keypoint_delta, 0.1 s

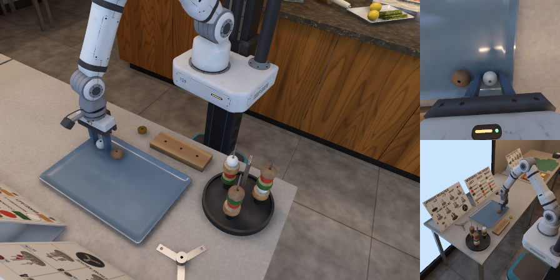R -280 687 653, 0 100 0, -88 0 48, 41. Base. Camera 708, 7 70 71, 99 -10 0

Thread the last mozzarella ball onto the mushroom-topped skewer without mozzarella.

R500500500496500502504500498 B500500500
